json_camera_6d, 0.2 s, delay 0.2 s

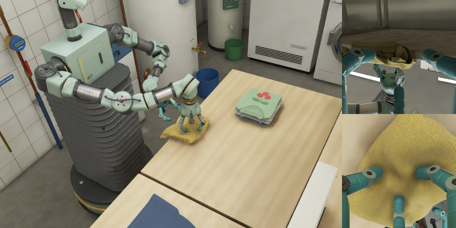R 95 57 1564, 10 75 66, -88 -24 40, 54, tips 0 -35 146, 30 18 147, -30 18 147. L 20 -11 1720, 57 58 -58, 73 -3 69, 75, tips 0 46 146, 39 -23 147, -39 -23 147. Base. Camera 1900, -9 -75 -65
{"right": {"position": [0.095, 0.057, 1.564], "rotation": [-0.456, 0.622, -0.637, -0.885, -0.239, 0.400], "gripper": 0.054, "thumb": [0.000, -0.035, 0.146], "index": [0.030, 0.018, 0.147], "middle": [-0.030, 0.018, 0.147]}, "left": {"position": [0.020, -0.011, 1.720], "rotation": [-0.378, 0.814, 0.441, 0.728, -0.033, 0.685], "gripper": 0.075, "thumb": [0.000, 0.046, 0.146], "index": [0.039, -0.023, 0.147], "middle": [-0.039, -0.023, 0.147]}, "base": [0.000, 0.000, 0.000]}

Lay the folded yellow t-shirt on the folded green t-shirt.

{"right": {"position": [0.096, 0.058, 1.565], "rotation": [-0.456, 0.620, -0.638, -0.885, -0.238, 0.400], "gripper": 0.055, "thumb": [0.000, -0.035, 0.146], "index": [0.030, 0.018, 0.147], "middle": [-0.032, 0.018, 0.147]}, "left": {"position": [0.020, -0.006, 1.719], "rotation": [-0.377, 0.817, 0.436, 0.719, -0.038, 0.694], "gripper": 0.076, "thumb": [0.000, 0.046, 0.146], "index": [0.040, -0.023, 0.147], "middle": [-0.040, -0.023, 0.147]}, "base": [0.000, 0.000, 0.000]}
